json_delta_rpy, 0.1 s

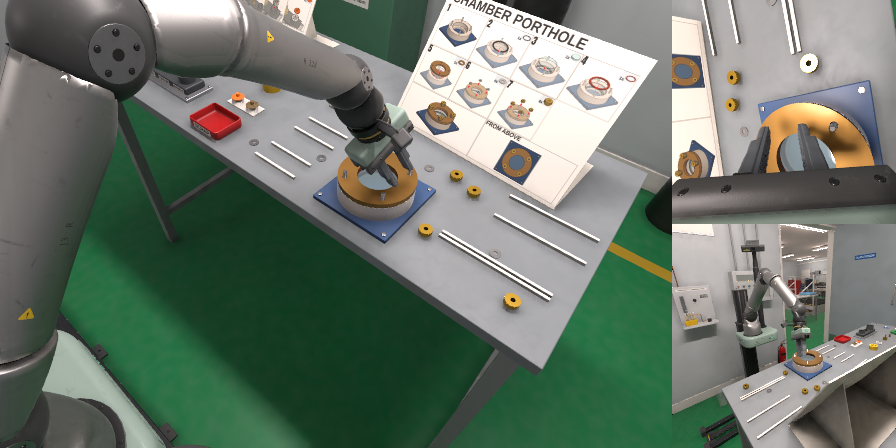R 698 -42 89, 39 -29 -87, -90 9 -43, 31. Base. Camera 174 -328 621, 50 41 -76, 66 -75 2

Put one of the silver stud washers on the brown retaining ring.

{"arm": {"position": {"x": 0.8, "y": -8.4, "z": -0.1}, "rotation": {"roll": 5.1, "pitch": -2.8, "yaw": -10.6}}}
